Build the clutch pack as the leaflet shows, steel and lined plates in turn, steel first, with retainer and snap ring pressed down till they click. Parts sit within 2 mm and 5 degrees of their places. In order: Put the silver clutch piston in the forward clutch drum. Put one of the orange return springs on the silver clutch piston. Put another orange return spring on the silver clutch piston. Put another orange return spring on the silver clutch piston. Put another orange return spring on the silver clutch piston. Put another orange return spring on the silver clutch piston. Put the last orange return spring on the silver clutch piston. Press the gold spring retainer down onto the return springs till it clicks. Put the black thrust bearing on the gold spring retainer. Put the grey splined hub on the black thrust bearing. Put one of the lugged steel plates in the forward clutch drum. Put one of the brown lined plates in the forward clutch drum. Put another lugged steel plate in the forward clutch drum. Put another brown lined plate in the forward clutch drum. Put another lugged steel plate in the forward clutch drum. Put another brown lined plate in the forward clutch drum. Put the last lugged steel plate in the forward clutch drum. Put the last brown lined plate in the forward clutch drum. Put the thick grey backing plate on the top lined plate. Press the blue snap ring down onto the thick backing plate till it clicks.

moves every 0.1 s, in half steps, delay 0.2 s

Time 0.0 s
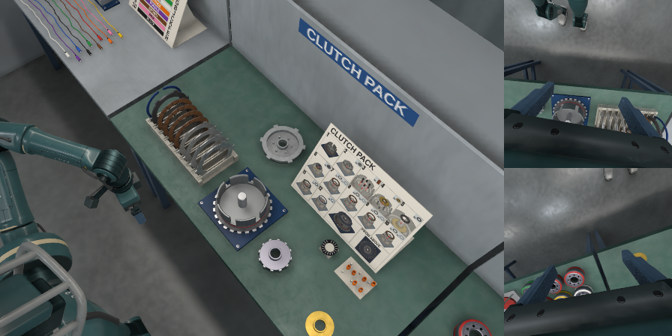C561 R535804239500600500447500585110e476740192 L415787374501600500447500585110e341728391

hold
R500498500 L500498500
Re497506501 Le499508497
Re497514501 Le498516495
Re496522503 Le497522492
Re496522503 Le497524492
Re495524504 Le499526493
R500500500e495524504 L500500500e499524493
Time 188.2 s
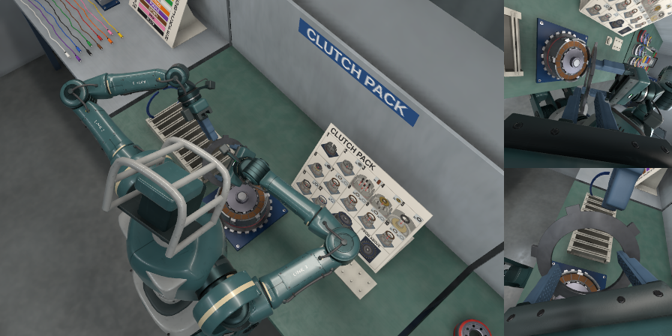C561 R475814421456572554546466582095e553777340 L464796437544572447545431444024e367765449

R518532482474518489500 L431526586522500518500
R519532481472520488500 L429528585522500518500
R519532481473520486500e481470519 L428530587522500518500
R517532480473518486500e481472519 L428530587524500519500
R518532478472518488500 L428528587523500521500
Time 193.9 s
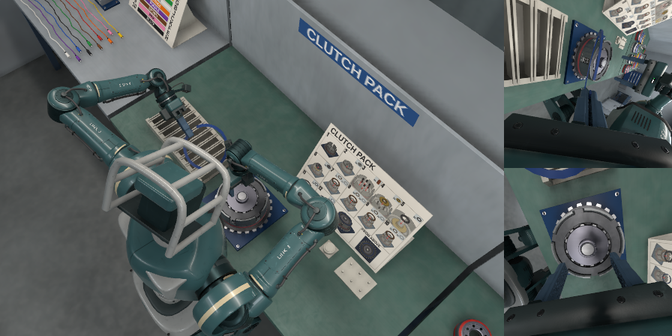C561 R487830408500600500578500563072e539764354 L448823447553554434534416458003e361767444

L561538421473500477500
L561542426476500481500
L562546428477500484500
L559546429480498483500
L551540441483498485500
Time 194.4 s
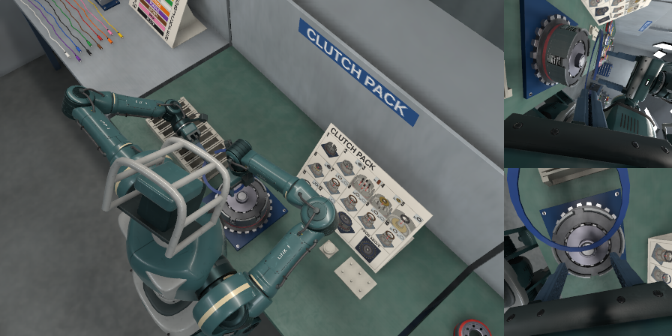C561 R487830408500600500578500563072e539764354 L464832427560526425516403480003e370780455

L539530455488500489500
L522518475492500494500
hold
hold
hold
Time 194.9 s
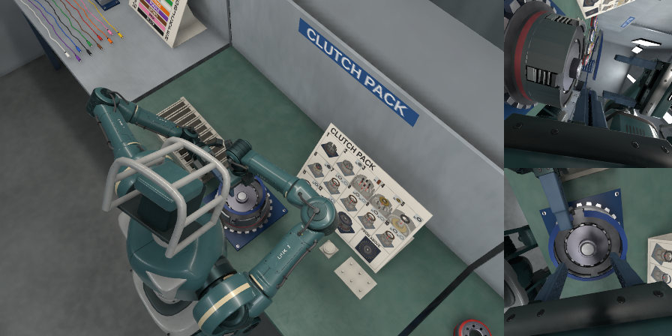C561 R487830408500600500578500563072e539764354 L474840415563510423507401492003e379790462

R510516485 L498514499502502501500
R523532469 L497526496
R534546457 L497530496
R537552454 L498522499
R527550465 L500512500
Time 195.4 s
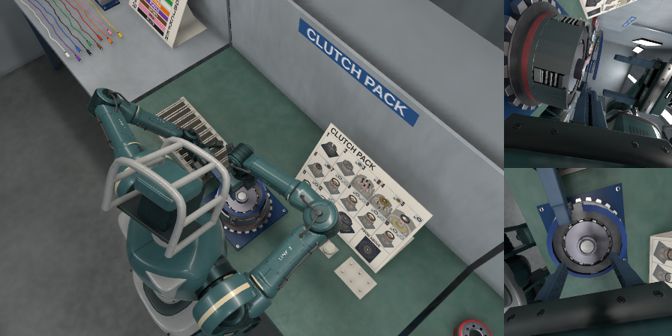C561 R490835404500600500578500563072e543767350 L474843415562511422507401491003e380792462

R515542479
R507532490
R502524496
R500518500
R500516500
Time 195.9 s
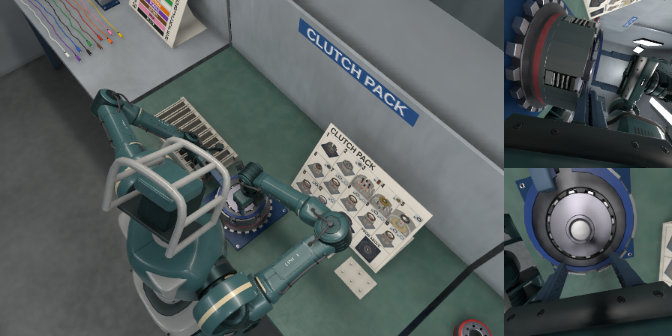C561 R496846397499600500578500563072e547771346 L474846415562512422507401491003e381793462

R500512500
hold
hold
L500500500500500500515
L500500500500500500507
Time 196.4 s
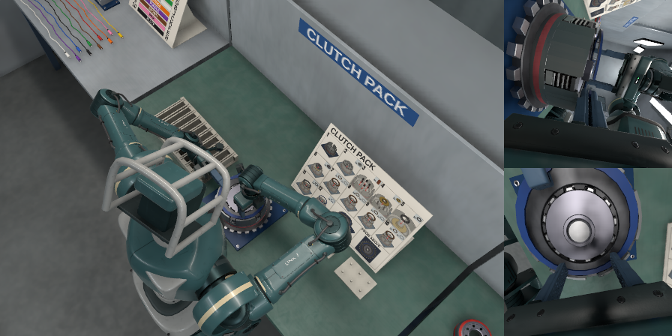C561 R496848397499600500578500563072e547773347 L474846415562512422507401490003e381793462

R500502500
hold
hold
hold
L487496516
L474490534
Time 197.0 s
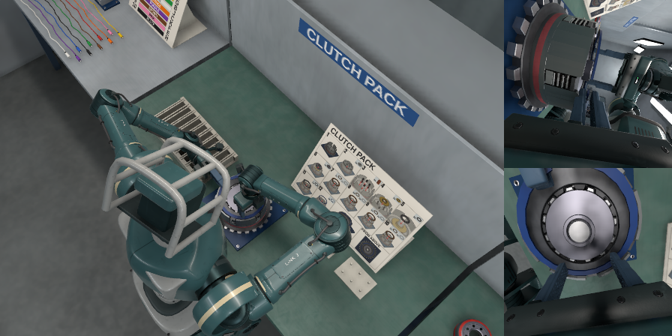C561 R496849397500600500578500563072e547773347 L474846415562512422507401490009e381793462

L465478545
L465462545
L467436542
L471416539
R500504500 L475416532e458458465
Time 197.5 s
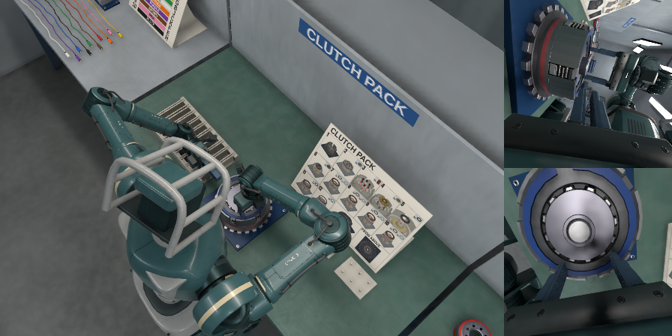C561 R496849397500600500578500563072e547773347 L466840424562512423507401490009e373784458

R500508500 L481432524
R500510500 L489462512
R500512500 L497488505498502499500
hold
R500512500 L502500501
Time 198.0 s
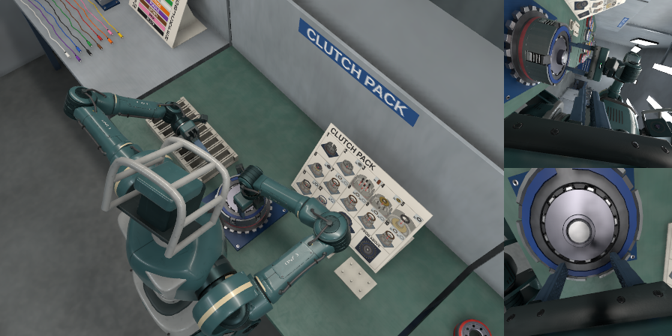C561 R496849397500600500578500563072e547773347 L461823430562512423507401490009e367777452

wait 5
L501500503
hold
hold
hold
R500486500 L494486512500500500540
R499458502 L483468525500500500540
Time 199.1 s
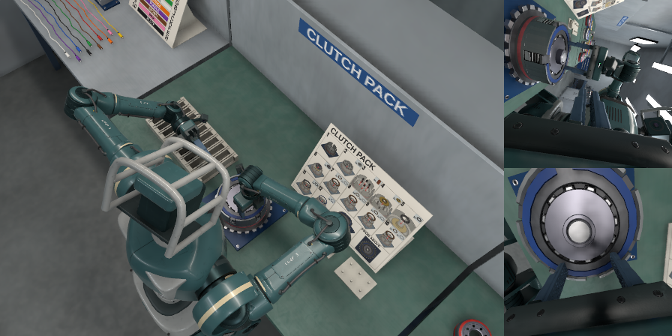C561 R496849397500600500578500563072e547773347 L461823430562512422507401490009e367777452

R492428512e490458497 L474452534500500500540
R482414522 L470446536500500500540
R473414535 L474452534500500500540
R466422543 L479462527500500500540
R468438540 L488478514500500500540
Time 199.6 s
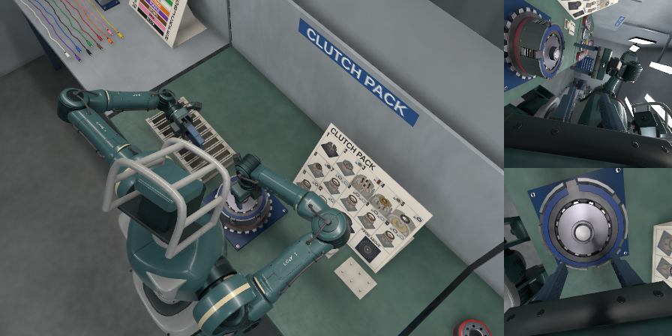C561 R492832401500600500578500563072e544764348 L455812438562512422507401490048e363773447

R475454530 L495492504498500499533
R487476516
R495492504
L502502501
R500500500
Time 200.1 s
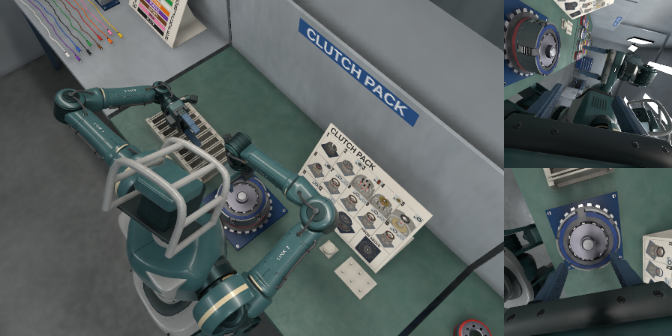C561 R487822408500600500578500563072e538760353 L454809440562511422507401491090e362772446

hold
hold
hold
hold
hold
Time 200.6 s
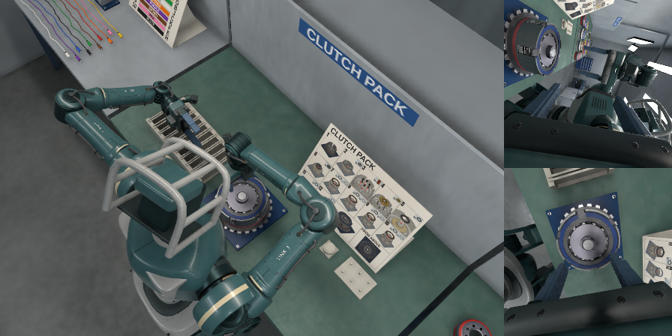C561 R487822408500600500578500563072e538760353 L454809440562511422507401491090e362772446

hold
hold
hold
hold
hold
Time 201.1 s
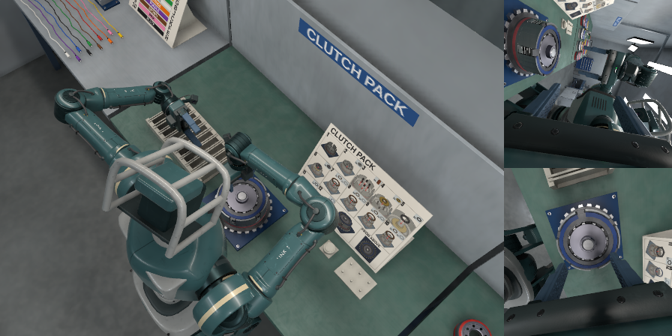C561 R487822408500600500578500563072e538760353 L454809440562511422507401491090e362772446

done
